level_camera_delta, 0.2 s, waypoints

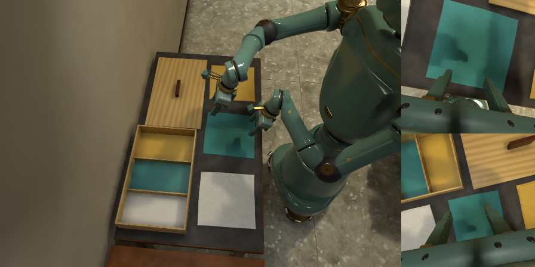R 53 938 684, -31 95 3, 10 0 100, 60. L 214 1066 669, -37 93 3, 10 0 99, 60. Base. Camera 1958, 0 86 51, 100 0 0

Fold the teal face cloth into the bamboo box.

R500520500500500500500 L500498500501500500500
